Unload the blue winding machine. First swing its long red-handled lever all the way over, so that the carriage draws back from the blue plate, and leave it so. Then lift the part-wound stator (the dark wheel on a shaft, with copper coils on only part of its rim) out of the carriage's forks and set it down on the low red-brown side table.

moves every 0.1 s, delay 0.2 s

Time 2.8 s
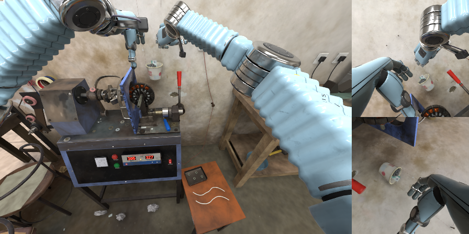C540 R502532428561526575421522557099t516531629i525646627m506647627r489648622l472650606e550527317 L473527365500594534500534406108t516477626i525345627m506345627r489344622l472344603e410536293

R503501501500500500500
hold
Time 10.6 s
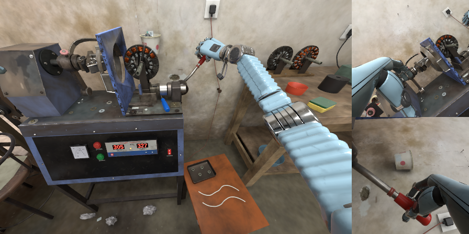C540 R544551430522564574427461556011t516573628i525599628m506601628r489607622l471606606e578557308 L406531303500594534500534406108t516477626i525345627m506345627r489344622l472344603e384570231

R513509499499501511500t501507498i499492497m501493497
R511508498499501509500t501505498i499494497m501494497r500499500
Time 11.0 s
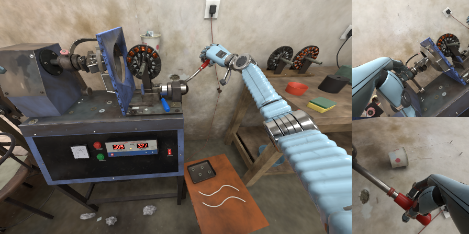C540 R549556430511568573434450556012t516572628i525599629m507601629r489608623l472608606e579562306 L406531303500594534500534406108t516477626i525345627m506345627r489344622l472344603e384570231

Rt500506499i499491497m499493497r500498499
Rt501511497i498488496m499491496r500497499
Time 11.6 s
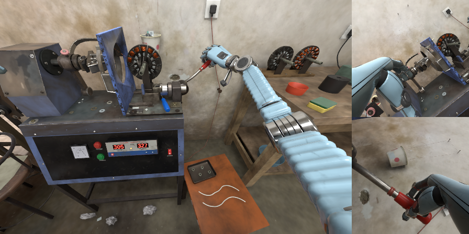C540 R550557430510568573435449557008t517575628i525598628m506601628r489609623l472610606e579563306 L406531303500594534500534406108t516477626i525345627m506345627r489344622l472344603e384570231

R504498496t500501500i500497499m500498499l500499500 L512496503t500492502i500512500m500512500r500512500l500508503e502495517
R503497496500501500500t500499500i501500500m499500500r500500499l500499500 L525492509499500501500t500490502i500512500m500512500r500512500l500509503
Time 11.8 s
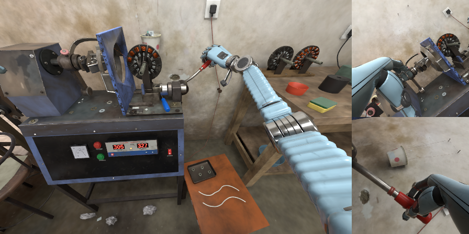C540 R550557430510568573435449557008t517575627i525599628m507601628r489609623l472611606e579563306 L406531303501594534500534406108t516477626i525345627m506345627r489344622l472344603e385571235

R502496495t500498500i500502500m500502500r500502500l500502500 L538488515498500501500t500490500i500512500m500512500r500512500l500512501
R501494495500500499500t500495499i500504499m500504499r500504500l500504500 L545486520498500500500t500488500i500512500m500512500r500512500l500511499
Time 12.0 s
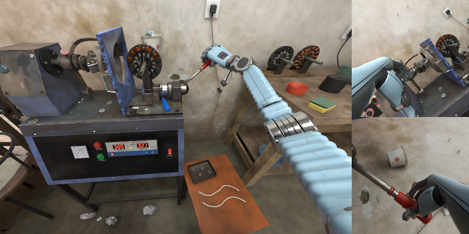C540 R550557430511568572435450557010t517574628i526600629m506602629r489610623l472611606e580563305 L411530305500594534499534406099t516471628i525355627m506355627r489354622l472352607e385568240

R500493495t500493501i501512498m500509498r500508500l500509501 L548485522498501500500t500490499i500510500m500510500r500510500l500509499
R499491495t500483501i499520498m499518498r500519499l501521500 L548484522498501500500i500505500m500505500r500505500
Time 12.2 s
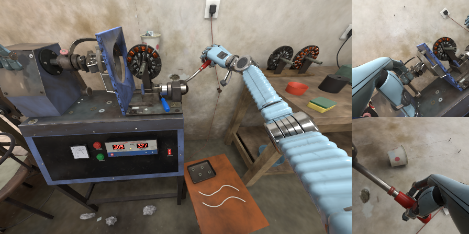C540 R550557429511568572435450557013t517574627i526602629m506604629r489612623l472613606e580563305 L418528309500595532499532405090t516466628i525360627m506359627r489359622l472358607e384563241

R499488491t500479502i499529498m499528498r500532498l501526500 L540486517499500499500t500494499i500502500m500502500r500502500
R498489487t500483500i497526497m500525497r500520499l501515499 L530491512500500499500t500496500m500501500
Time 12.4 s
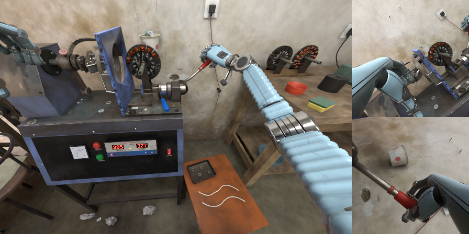C540 R549556429512568572434451557031t517566628i527614628m506614628r489621623l472623607e580563306 L430524315499596529499529404075t516459628i525367627m506367627r489366622l472364606e381544243

R496490487i499511499m501511499r500505499l500503499 L525494510500501499500t500499500i500503500m500502500e504463495
R497489487t500495498i500499501m501499500r500493500l500496500 L524494510500501499500t500499500i500501500m500501500e507465500
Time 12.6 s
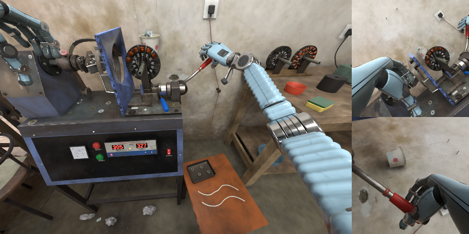C540 R549553427511568572434450557067t516550630i525634627m506633627r489642622l473640606e582563305 L437522318498596528500528404072t516456628i525367627m506367627r489367622l472364606e382533241

R500488485t500497499r500492500 L523493511500500498500t500499500e508473510
R505488482500500501500i500497501 L523493512i500499500e509486526
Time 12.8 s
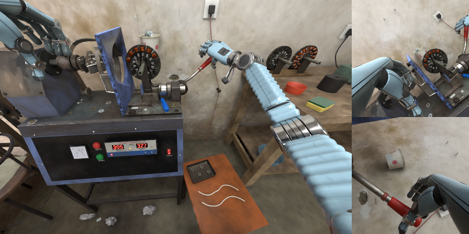C540 R548551424511568572434450557071t516548628i524636626m506636626r489639622l473638606e584564304 L441521320498596527499527404070t516456628i525369627m506368627r489367622l472364606e382529241

R509488481499500501500 L523493513499501499500t500499500e511496540
R511488480499500502500 L524493513e514498543
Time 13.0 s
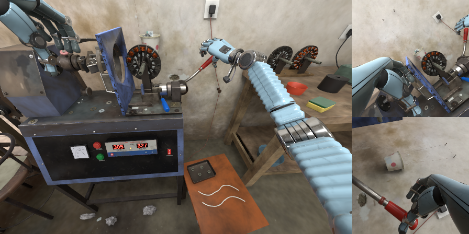C540 R549548420511568572435450557070t516546628i525633628m507633627r489633622l473636606e588565301 L447519323500596527500527404070t516455628i525369627m506368627r489367622l472364606e385521246

R515489477498500502500 L526493516499501500500
R526487471497501504500 L532491524498501500500
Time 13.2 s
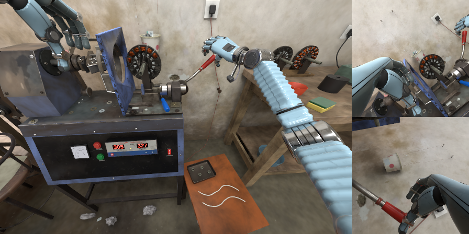C540 R551546417511568572435450557070t516546628i525632628m507633627r489633622l473636606e589565300 L450518325500597525500525403070t516454628i525368627m506368627r489367622l472364606e386521251

R536487466496501505500 L537490533497500500500
R540488465496500505500 L538491539497500500500
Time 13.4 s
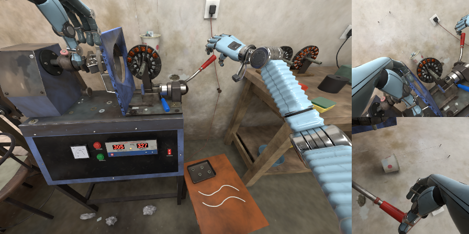C540 R555544411510570571436450558070t516546628i525632628m507633627r489633622l473636606e594566298 L456517329500597524499524403069t516454628i525368627m506368627r489367622l472364606e390521261

R540489465496500506500 L533493542497500500500
R540489464496500506500 L525496547497500500500
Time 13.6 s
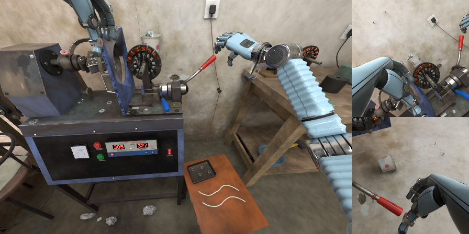C540 R565541402507572569439448561070t516546628i525632628m507633627r489633622l473636606e604566289 L466514339500598520499520402069t516454628i525368627m506368627r489367622l472364606e402518279

R542489464496501505500 L519498551498500500500
R544489464495501505500 L515499555498500500500
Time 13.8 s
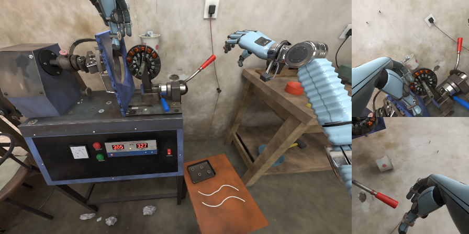C540 R574539394504574567442447562070t516546628i525632628m507633627r489633622l473636606e610566283 L472513349500599517499517401069t516454628i525368627m506368627r489367622l472364606e411517286

R543489463495500506500 L510501556498500500500
R542489464496500506500 L505501556498500500500
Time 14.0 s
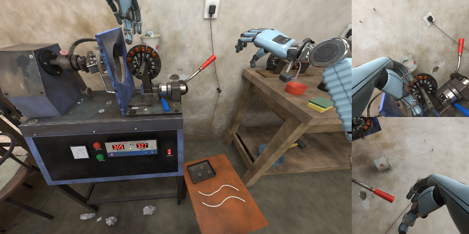C540 R580537388503576565444447564070t516546628i525632628m507633627r489633622l473636606e613565279 L475513358499599515499515401069t516454628i525368627m506368627r489367622l472364606e414517289

R538490467496501505500 L500503555499500500500
R532491472496501504500 L497506553499500499500
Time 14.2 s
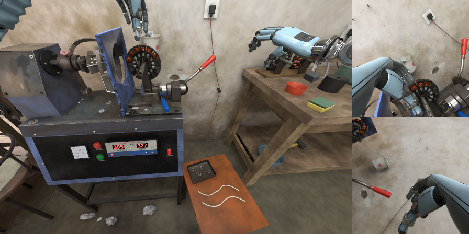C540 R592534378499578563447446566070t516546628i525632628m507633627r489633622l473636606e620564269 L478514373499599511499511401069t516454628i525368627m506368627r489367622l472364606e425516295

R523493480497500503500 L496509547
R511496490 L495511537
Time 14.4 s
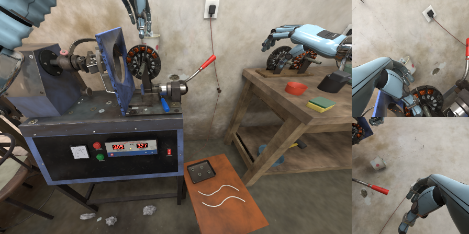C540 R597533373497579561449446567070t516546628i525632628m507633627r489633622l473636606e621564266 L478514382499600509499509400069t516454628i525368627m506368627r489367622l472364606e429515297

L495510525502500500500
R500499500 L496505512
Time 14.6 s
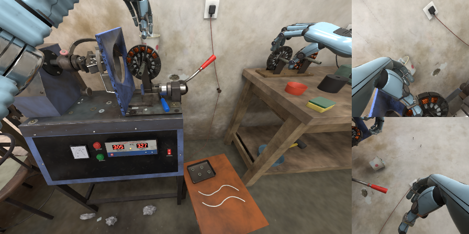C540 R601532370495580560450446568070t516546628i525632628m507633627r489633622l473636606e623563263 L477516391500600508498508400069t516454628i525368627m506368627r489367622l472364606e435515300

hold
hold
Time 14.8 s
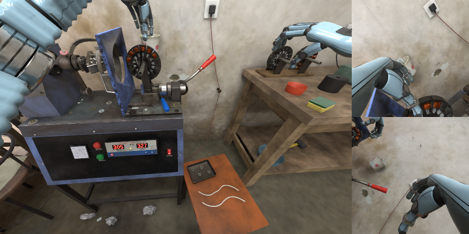C540 R602532369495580560450447568070t516546628i525632628m507633627r489633622l473636606e623563263 L477518396499600508498508400069t516454628i525368627m506368627r489367622l472364606e439516301

L498500500
hold
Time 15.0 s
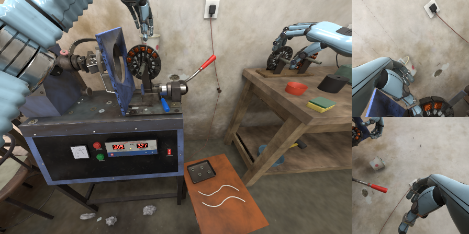C540 R602532369495580559450447568070t516546628i525632628m507633627r489633622l473636606e623563263 L476518396499600509498509400069t516454628i525368627m506368627r489367622l472364606e439516301

hold
R500499499 L499499500
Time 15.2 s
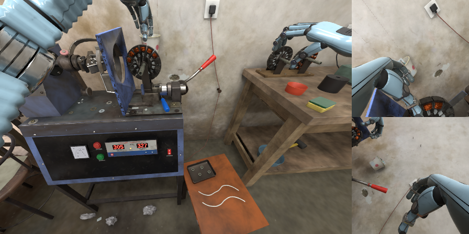C540 R602532369495580559450447568070t516546628i525632628m507633627r489633622l473636606e623563263 L476519396500600509498509400069t516454628i525368627m506368627r489367622l472364606e439516301

L499500501
hold
hold
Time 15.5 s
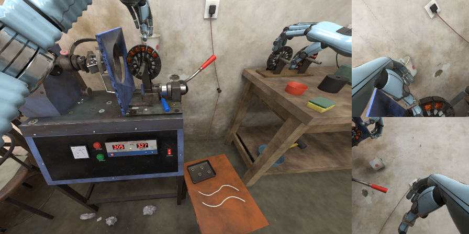C540 R602532369495580559450447568070t516546628i525632628m507633627r489633622l473636606e623563263 L476518396500600509498509400069t516454628i525368627m506368627r489367622l472364606e439516301

hold
L494511498t500495500i500505500m500505500r500505500l500505500
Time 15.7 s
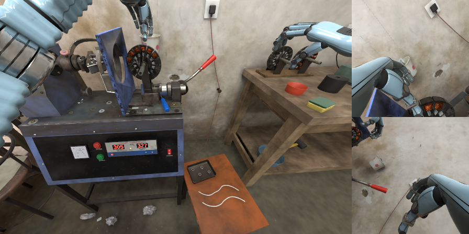C540 R602532369495580559450447568070t516546628i525632628m507633627r489633622l473636606e623563263 L476519396500600509498509400069t516454628i525368627m506368627r489367622l472364606e439516301

L489523496t500489500i500511500m500511500r500511500l500511500
L487529497t500488500i500512500m500511500r500512500l500511500
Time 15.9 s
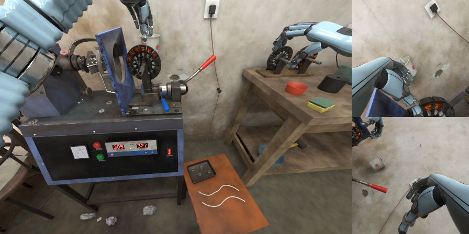C540 R602532369495580559450447568070t516546628i525632628m507633627r489633622l473636606e623563263 L475520396499600509498509400067t516453628i525369627m506369627r489368622l472366606e437518301

L489528497t500495500i500503500m500501500r500506500l500506500
R501500499 L493525497t500497500i500503500m500503500r500503500l500503500
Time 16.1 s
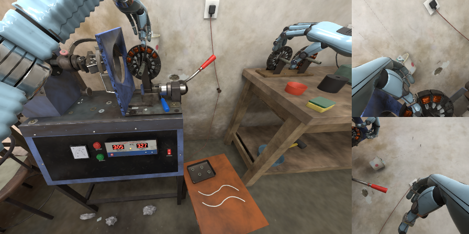C540 R602532369495580559450447568070t516546628i525632628m507633627r489633622l473636606e623563263 L473527395499600510498510400050t516445628i525378627m506378627r489377622l472374606e432523300

L496520498t500496500i500504500
L498511499t500489499i499509499m500506499
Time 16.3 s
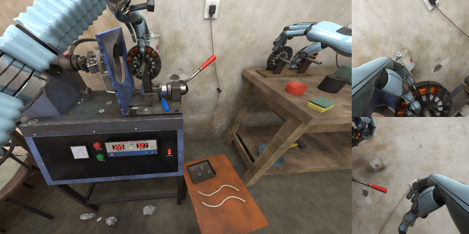C540 R602532369495580559450447568070t516546628i525632628m507633627r489633622l473636606e623563263 L471533395499600510499510400049t516443628i525379627m506377627r489379622l472376606e429527300

R499499500 L500504499t500498500i500502500m500501500
L500500499t500502499i500497500
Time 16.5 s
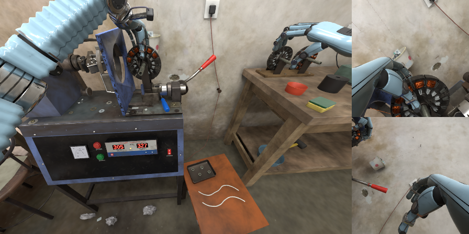C540 R602532369495580559450447568070t516546628i525632628m507633627r489633622l473636606e623563263 L470535395500600510499510400043t516441628i525382627m506380627r489380622l472377606e428528300

Lt500503500i501505501m500505501r500505500l500505500
Li500505500m500505500
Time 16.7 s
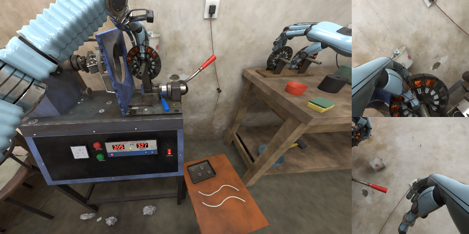C540 R602532369495580559450447568070t516546628i525632628m507633627r489633622l473636606e623563263 L470536395500600509498509400040t516439627i524383627m506381627r489380622l472377606e427529300

Li500505500m500505500r500505500l500505500
Li500505500m500505500r500505500l500505500
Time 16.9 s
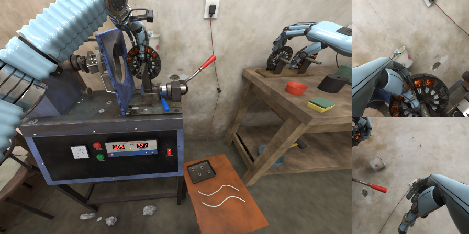C540 R602532369495580559450447568070t516546628i525632628m507633627r489633622l473636606e623563263 L470536395500600509498509400037t516440627i525388628m506385627r489383622l472381606e427529300

Li500505500m500505500r500505500l500505500
Li500501500m500505500r500505500l500505500
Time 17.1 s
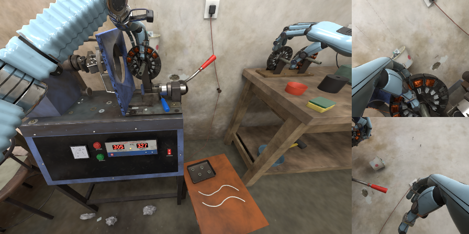C540 R602532369495580559450447568070t516546628i525632628m507633627r489633622l473636606e623563263 L470536395500600509498509400035t516439627i525389627m506387627r489386622l472384606e427529300

Li500499500m500505500r500505500l500505500
Lm500505500r500505500l500505500
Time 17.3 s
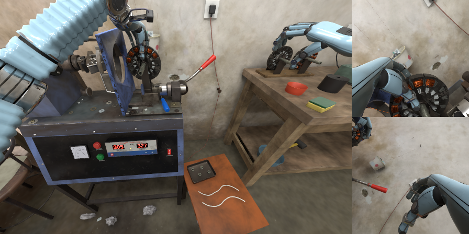C540 R602532369495580559450447568070t516546628i525632628m507633627r489633622l473636606e623563263 L470536395500600509499509400032t516439627i525390628m506391627r489389622l472387606e428528300

Lt500499500i500502500m500500499r500505500l500504500
Lt500493499i499506499m500502499
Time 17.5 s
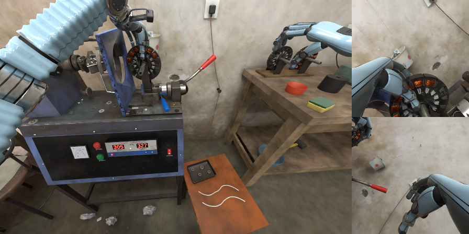C540 R602532369495580559450447568070t516546628i525632628m507633627r489633622l473636606e623563263 L470536395500600509499509400032t516439627i525389628m506392628r489392622l472390606e428528300

R500499499 Lt500486498i499510498m500504498
Lt501482497i499512497m500506498r500503499
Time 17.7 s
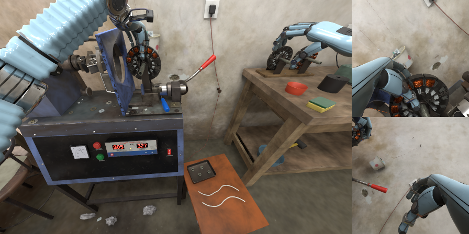C540 R602532369495580559450447568070t516546628i525632628m507633627r489633622l473636606e623563263 L470536395500600509498509400030t516438627i525391628m506392627r489394623l472392606e428528299

Lr500504499
Lt501481496i498517496m500511498l501502500
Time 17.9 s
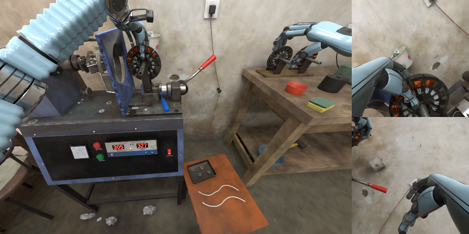C540 R602532369495580559450447568070t516546628i525632628m507633627r489633622l473636606e623563263 L470536395500600509498509400026t516434627i525391627m506393627r489394623l472392606e428529300

hold
Lt501483496
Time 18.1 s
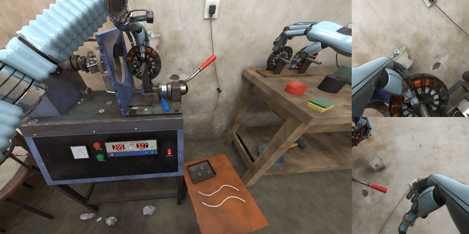C540 R602532369495580559450447568070t516546628i525632628m507633627r489633622l473636606e623563263 L470536395500599510498510401024t517432627i525391627m507393627r489394622l472392606e427529299

hold
hold
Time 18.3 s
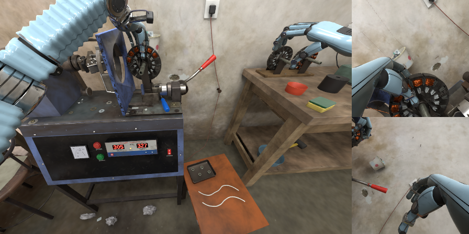C540 R602532369495580559450447568070t516546628i525632628m507633627r489633622l473636606e623563263 L470536395500599511498511401021t517430628i525392627m507394627r489394622l472393606e427529299

Li499514497r500504499l500502500
R500499498 L501493497
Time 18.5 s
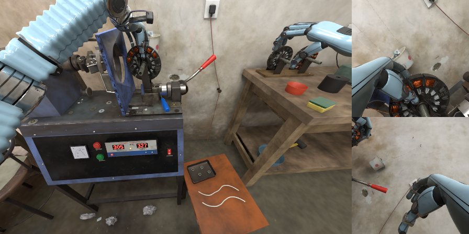C540 R602532369495580559450447568070t516546628i525632628m507633627r489633622l473636606e623563262 L470536395500599510498510401016t517428627i524395627m507396627r489396622l472394606e427529299

L501484497
L501471498r500504500l500502500
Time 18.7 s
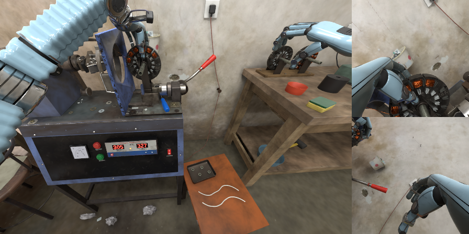C540 R602532369495580559450447568070t516546628i525632628m507633627r489633622l473636606e623563262 L470536395500600510499510400016t517428627i525395627m507396627r489397622l472395606e427529299

L501457498m499506498r500502500
L501448497
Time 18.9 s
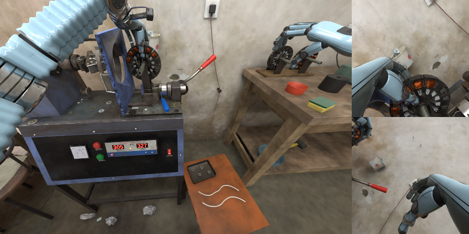C540 R602532369495580559450447568070t516546628i525632628m507633627r489633622l473636606e623563262 L470534395499600508499508400016t517430628i525396627m507397627r489397622l472395606e428528299

L502454496r500503499l501502500
L502469497
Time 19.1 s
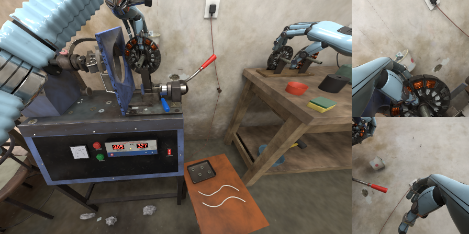C540 R602532369496580559450447568070t516546628i525632628m507633627r489633622l473636606e623563262 L470523395500600509498509400016t517430628i525396627m506397627r489398622l472396606e433521300

L500485498
L499492498
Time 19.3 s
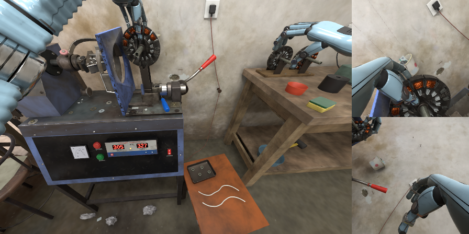C540 R602532369496580559450447568070t516546628i525632628m507633627r489633622l473636606e623563262 L471517395500600509498509400016t517430628i525396627m506397627r489398622l472397606e435517300

hold
hold
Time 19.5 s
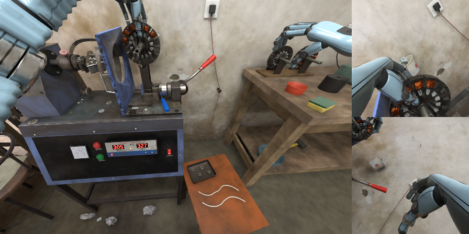C540 R602532369496580559450447568070t516546628i525632628m507633627r489633622l473636606e623563262 L471517395500600509498509400016t517430628i525396627m506397627r489398622l472397606e436516299

hold
hold
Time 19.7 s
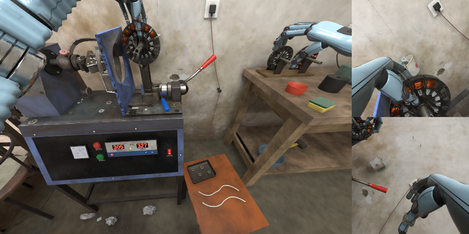C540 R602532369495580559450447568070t516546628i525632628m507633627r489633622l473636606e623563262 L471517395500600509498509400016t517430628i525396627m506398627r489398622l472397606e435516299

L500493496
L501492496
L501492496
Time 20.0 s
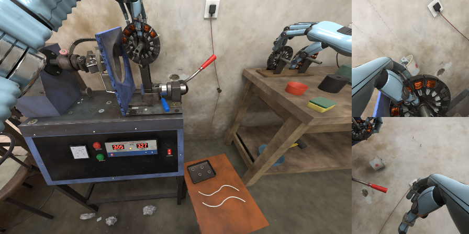C540 R602532369495580559450447568070t516546628i525632628m507633627r489633622l473636606e623563262 L471517395500600509498509400016t517430628i525396627m506397627r489398622l472397606e435516299

hold
hold
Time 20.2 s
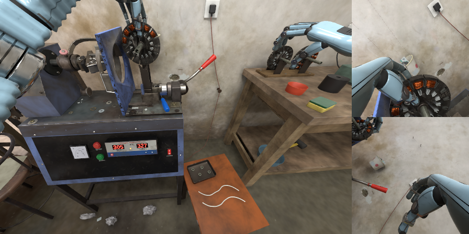C540 R602532369495580559450447568070t516546628i525632628m507633627r489633622l473636606e623563262 L471516394500600509499509400016t517430628i525396627m506398627r489398622l472397606e435516299

L514494497499501501500e511490501
L529493497497502501500
